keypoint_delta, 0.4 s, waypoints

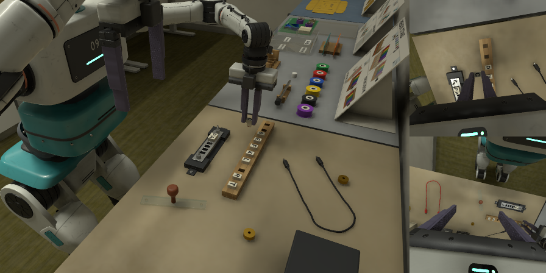R -120 284 571, 0 100 0, 35 0 94, 128. L 135 535 858, 0 100 0, 91 0 -42, 21. Base. Camera 613, 0 57 82, 100 0 0

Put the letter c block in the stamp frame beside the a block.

R500500500 L413501466494499501502499498
